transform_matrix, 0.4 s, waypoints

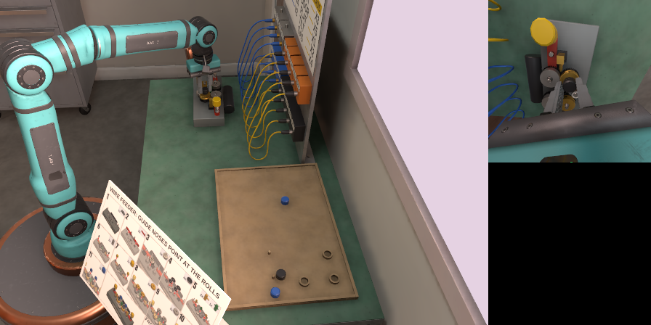R 644 111 100, 0 0 -100, -100 4 0, 25. Base. Camera 192 -1101 1018, 32 63 -71, 90 -44 2
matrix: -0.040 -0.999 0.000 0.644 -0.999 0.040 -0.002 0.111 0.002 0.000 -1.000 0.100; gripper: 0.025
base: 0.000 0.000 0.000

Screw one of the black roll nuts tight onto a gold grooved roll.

matrix: -0.837 -0.548 -0.003 0.645 -0.548 0.837 -0.002 0.111 0.003 0.000 -1.000 0.101; gripper: 0.000
